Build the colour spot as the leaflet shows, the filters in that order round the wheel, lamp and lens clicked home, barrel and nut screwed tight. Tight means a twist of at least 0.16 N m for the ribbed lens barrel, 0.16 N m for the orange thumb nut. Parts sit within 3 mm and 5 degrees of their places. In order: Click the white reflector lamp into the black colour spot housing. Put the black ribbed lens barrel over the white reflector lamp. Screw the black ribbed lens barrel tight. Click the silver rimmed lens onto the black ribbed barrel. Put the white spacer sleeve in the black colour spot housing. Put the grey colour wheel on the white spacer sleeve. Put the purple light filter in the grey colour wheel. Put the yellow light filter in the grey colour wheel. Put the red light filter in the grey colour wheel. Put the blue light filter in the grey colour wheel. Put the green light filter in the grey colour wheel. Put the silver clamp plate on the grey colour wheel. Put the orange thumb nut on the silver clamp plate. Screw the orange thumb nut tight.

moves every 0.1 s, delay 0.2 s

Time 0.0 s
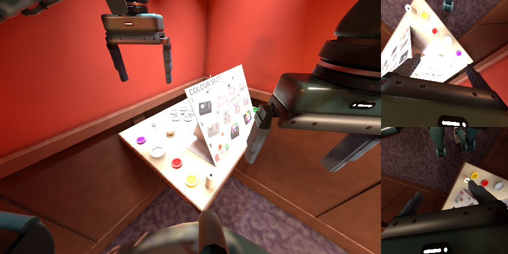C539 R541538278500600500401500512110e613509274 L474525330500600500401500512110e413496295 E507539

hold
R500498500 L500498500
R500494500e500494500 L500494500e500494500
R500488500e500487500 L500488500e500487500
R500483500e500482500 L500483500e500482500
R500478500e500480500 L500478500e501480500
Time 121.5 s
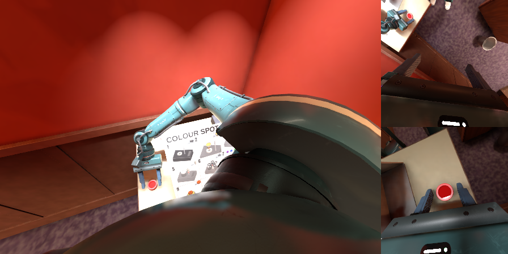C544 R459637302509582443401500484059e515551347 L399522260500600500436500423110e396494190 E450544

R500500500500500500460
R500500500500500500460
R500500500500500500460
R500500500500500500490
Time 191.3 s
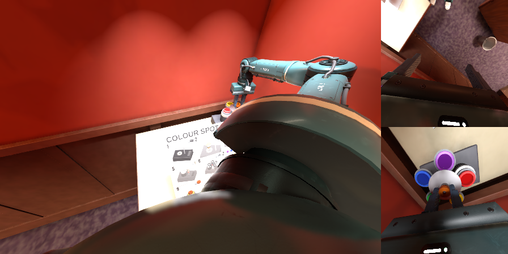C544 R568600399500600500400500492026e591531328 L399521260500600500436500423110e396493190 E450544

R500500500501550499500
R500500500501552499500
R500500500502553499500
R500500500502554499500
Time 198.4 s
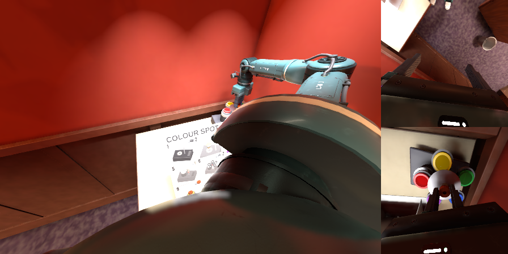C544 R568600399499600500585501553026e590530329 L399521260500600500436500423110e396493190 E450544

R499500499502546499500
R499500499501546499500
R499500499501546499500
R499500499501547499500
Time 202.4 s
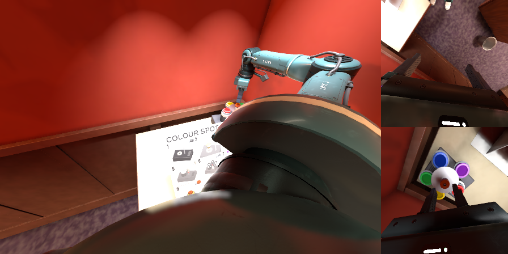C544 R568591400500600500455500411039e591529328 L399521260500600500436500423110e396494190 E450544

R500489500
R500497500
hold
hold
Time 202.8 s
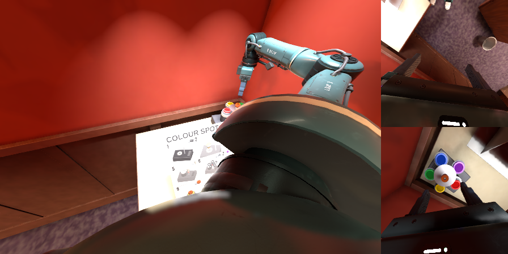C544 R568578399500600500455500411079e591529328 L399521260500600500436500423110e396493190 E450544

hold
hold
hold
hold
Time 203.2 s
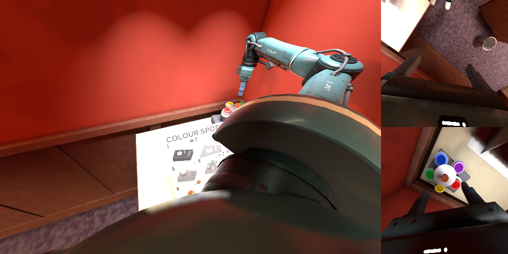C544 R568578399500600500455500411080e591529328 L399521260500600500436500423110e396493190 E450544

hold
hold
hold
hold
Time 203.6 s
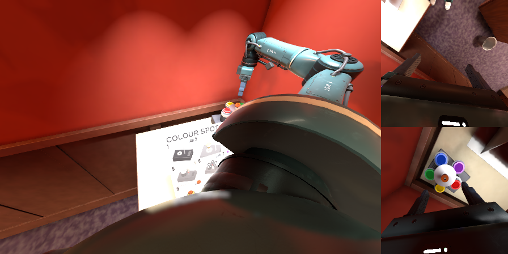C544 R568578399500600500455500411080e591529328 L399521260500600500436500423110e396494190 E450544

done
